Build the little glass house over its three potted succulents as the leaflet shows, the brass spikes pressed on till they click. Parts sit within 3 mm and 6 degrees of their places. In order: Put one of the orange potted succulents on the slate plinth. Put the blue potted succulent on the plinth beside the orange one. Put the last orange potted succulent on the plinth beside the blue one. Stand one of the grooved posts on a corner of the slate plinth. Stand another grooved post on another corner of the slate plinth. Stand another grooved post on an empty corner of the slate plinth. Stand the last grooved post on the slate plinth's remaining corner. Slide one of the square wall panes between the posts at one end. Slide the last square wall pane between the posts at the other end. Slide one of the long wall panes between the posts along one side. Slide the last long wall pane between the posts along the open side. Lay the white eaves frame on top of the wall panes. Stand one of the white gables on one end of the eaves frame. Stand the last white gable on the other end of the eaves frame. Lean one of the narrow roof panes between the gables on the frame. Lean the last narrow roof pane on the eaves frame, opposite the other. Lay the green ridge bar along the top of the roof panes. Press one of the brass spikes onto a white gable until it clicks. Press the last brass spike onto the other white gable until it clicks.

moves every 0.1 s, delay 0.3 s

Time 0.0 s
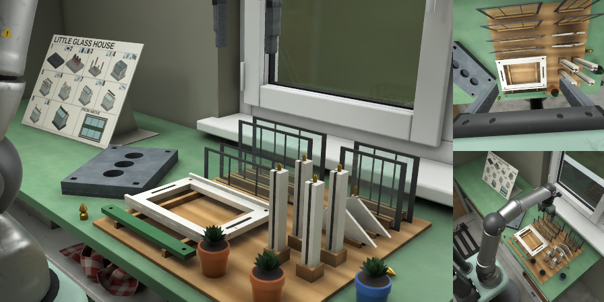C519 R507529474500600500570500428110e450461404

hold
R500498500
R500493500e500493500
R500486500e500485500
R500480500e500480500
R500476500e500479500
R500474500e500479500
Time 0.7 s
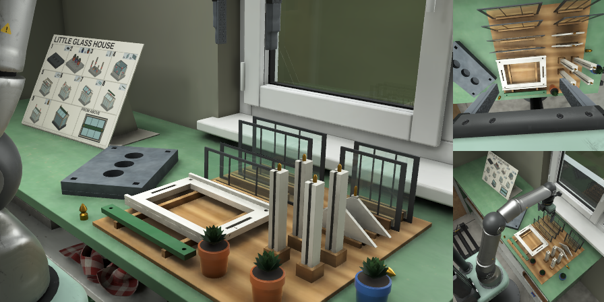C519 R507527474500600500570500428110e450460404

R500477500e500480500
R500480500e500480500
R500481500e500480500
R500481500e500480500
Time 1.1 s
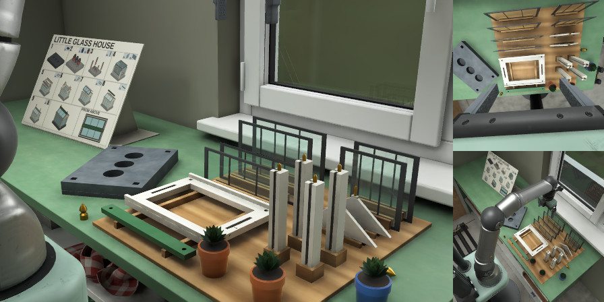C519 R507517474500600500570500428110e450451404

R500482500e500480500
R500481500e500480500
R500480500e500480500
R500480500e500480500
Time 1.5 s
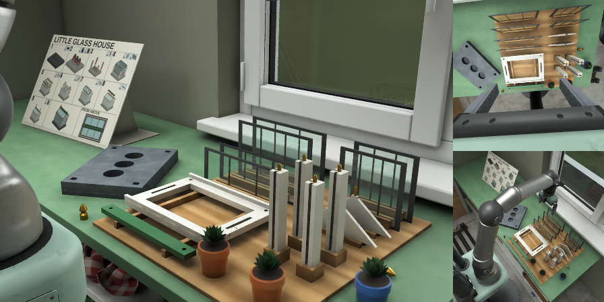C519 R507507474500600500570500428110e450442404

R500482500e500480500
R500487500e501481500
R500494500e501489500
hold
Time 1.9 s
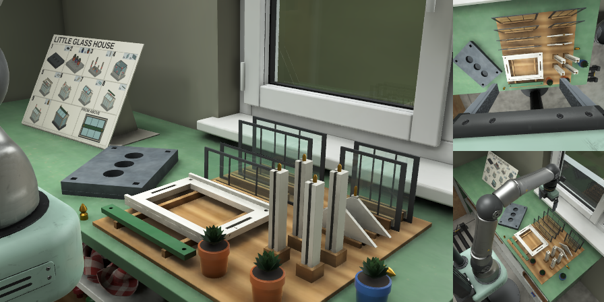C519 R507498474500600500570500428110e450433404

hold
hold
hold
R501509492
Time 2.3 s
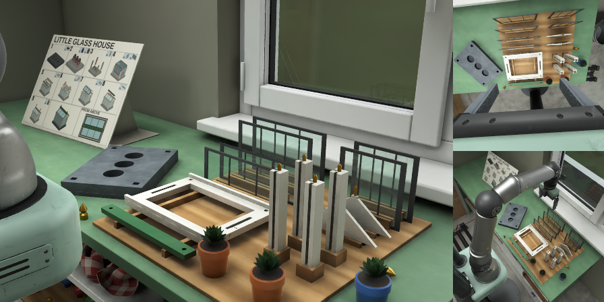C519 R507496474500600500570500428110e450428404

R501519483500500500494
R502530474
R503538467500500500495
R503543463
R502545463500500500496
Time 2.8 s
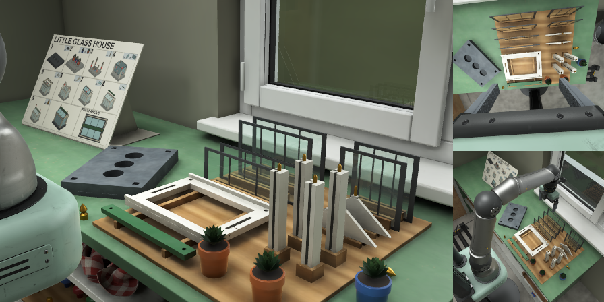C519 R508499471500600500570500428108e449427402

R503545463
R504545463500500500496
R503544462
R503544462500500500496
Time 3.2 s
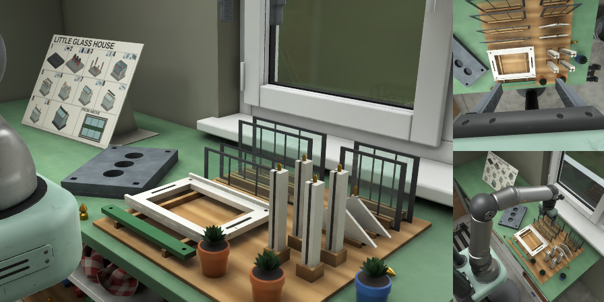C519 R509516457500600501570501428095e448426398

R503544462
R503544462500500500495
R502545463
R503544463499500499496
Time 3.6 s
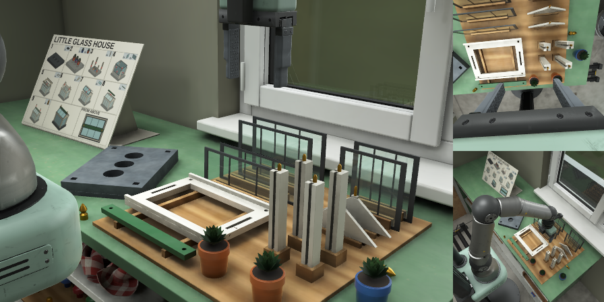C519 R510536440500600501570501428087e451427397

R503544462
R503544462500500500496
R503543463
R503541465
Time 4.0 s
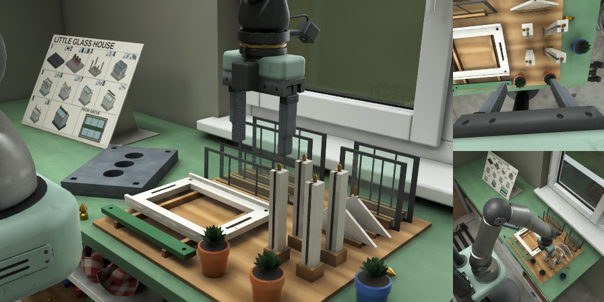C519 R512559421500600500570501428078e461430397

R502532473
R502521482
R501510491
R500502497500500500503
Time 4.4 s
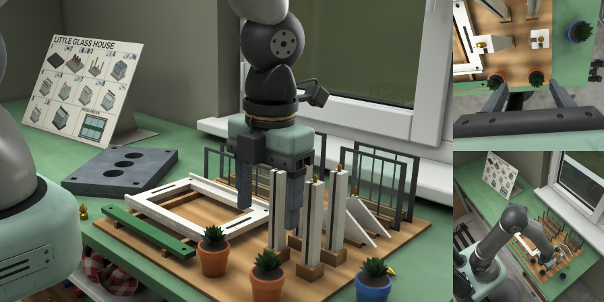C519 R513578405499600501570501428074e477438395

hold
R500499501500500499495
hold
R500500500
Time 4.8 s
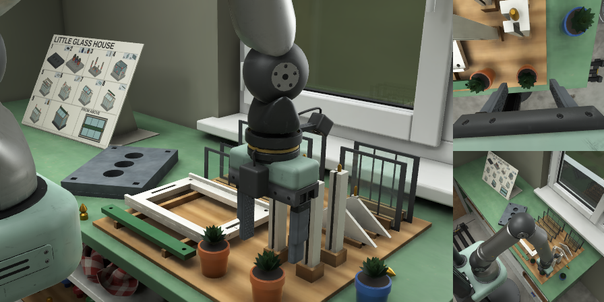C519 R514584400499600501570501429077e483441393

hold
hold
hold
R499510500
R499521500500500501500
